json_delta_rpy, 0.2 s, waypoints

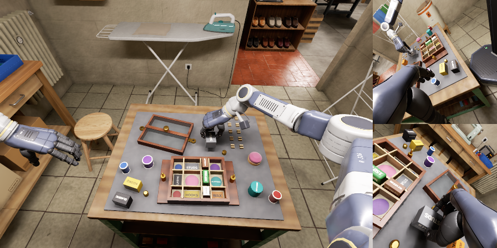R 582 -153 90, 1 0 -100, 9 100 0, 23, tips 15 20 124, 16 73 125, 6 44 64, -10 41 58, -22 41 52. L 430 364 211, 0 0 -100, 3 100 0, 96, tips 15 12 123, 21 -106 124, 4 -106 125, -13 -107 122, -28 -104 102. Base. Camera 113 -6 697, 67 -6 -74, -9 -100 0

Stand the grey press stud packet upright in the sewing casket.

{"right": {"position": {"x": -4.3, "y": 3.2, "z": 26.9}, "rotation": {"roll": -0.1, "pitch": 0.1, "yaw": 7.5}, "grip": 0.08, "thumb": {"thumb_x": 0.8, "thumb_y": 11.1, "thumb_z": -2.0}, "index": {"index_x": 0.3, "index_y": -11.0, "index_z": -2.3}, "middle": {"middle_x": 0.0, "middle_y": 0.5, "middle_z": -0.8}, "ring": {"ring_x": 0.0, "ring_y": 0.5, "ring_z": -1.0}, "little": {"little_x": 0.0, "little_y": 0.8, "little_z": -1.7}}, "left": {"position": {"x": -0.1, "y": 0.1, "z": 0.0}}}
